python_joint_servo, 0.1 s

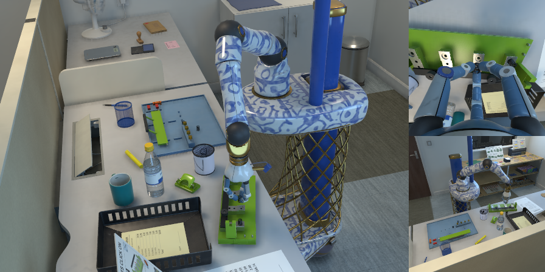R joints -39 56 28 92 -35 42 37, 321 431 93, -1 -2 -100, 69 73 -1, 10, tips 0 -13 147, 12 6 146, -11 6 147. Torso joints 594. Base. Camera 635 1588 1106, -15 -83 -54, -97 22 -6
arm.servo_j([-0.689, 0.970, 0.487, 1.605, -0.616, 0.740, 0.652])
arm.gripper.move(0.010)
arm.move_thumb(0.000, -0.013, 0.147)
arm.move_index(0.012, 0.006, 0.146)
arm.move_middle(-0.011, 0.006, 0.147)
torso.move(0.594)
base.move(0.000, 0.000, 0.000)

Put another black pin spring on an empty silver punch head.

arm.servo_j([-0.705, 1.000, 0.473, 1.587, -0.630, 0.720, 0.655])
arm.gripper.move(0.000)
arm.move_thumb(0.000, -0.008, 0.144)
arm.move_index(0.007, 0.004, 0.144)
arm.move_middle(-0.005, 0.003, 0.144)
